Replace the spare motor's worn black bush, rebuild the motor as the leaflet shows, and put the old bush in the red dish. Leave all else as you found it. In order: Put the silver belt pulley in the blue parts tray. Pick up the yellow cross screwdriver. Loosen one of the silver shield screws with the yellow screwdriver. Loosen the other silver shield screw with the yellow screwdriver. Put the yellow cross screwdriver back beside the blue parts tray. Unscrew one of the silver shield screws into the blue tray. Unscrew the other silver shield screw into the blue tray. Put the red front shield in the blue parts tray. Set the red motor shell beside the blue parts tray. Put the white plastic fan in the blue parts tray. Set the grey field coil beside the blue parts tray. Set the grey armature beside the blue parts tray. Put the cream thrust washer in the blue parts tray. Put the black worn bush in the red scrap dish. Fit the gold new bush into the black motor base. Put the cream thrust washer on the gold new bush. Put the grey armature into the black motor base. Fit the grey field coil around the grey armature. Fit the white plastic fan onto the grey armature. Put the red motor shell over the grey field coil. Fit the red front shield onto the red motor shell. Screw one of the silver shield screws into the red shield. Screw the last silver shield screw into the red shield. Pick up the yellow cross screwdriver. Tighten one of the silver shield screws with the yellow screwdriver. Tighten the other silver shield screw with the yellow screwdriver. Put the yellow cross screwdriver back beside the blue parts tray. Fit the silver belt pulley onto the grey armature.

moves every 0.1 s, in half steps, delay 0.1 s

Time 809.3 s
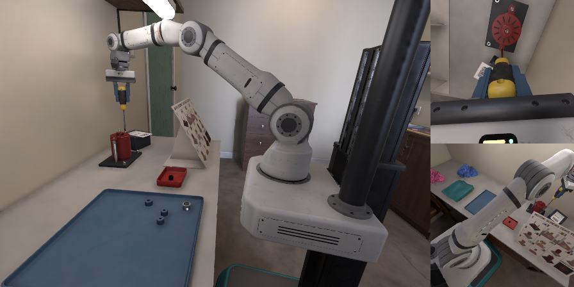C519 R398533475498600501404498470031e482472431

R500510500500512498500
R500508500500536498500
R500510500500554498500
R500510500500560498500
R498510500500562498500
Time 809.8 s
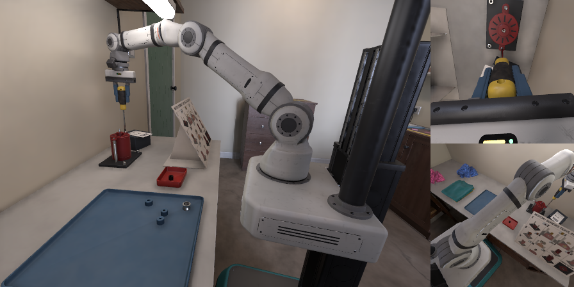C519 R398533475498600501400498496031e482472431

R498510500500564498500
R502510500500564500500
R502510500500562500500
R502510502498562500500
R500510502498562498500
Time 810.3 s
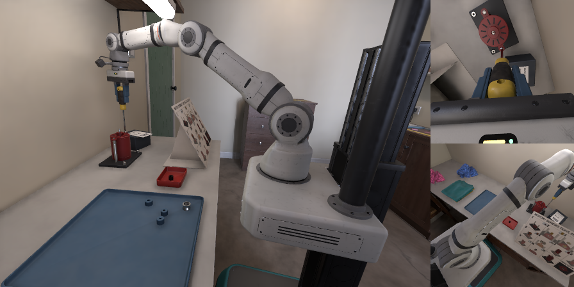C519 R399533475498600502412498548031e482473431

R500510500500562498500
R500510500500564498500
R500510500500564498500
R500510502498562498500
R498510500500562498500
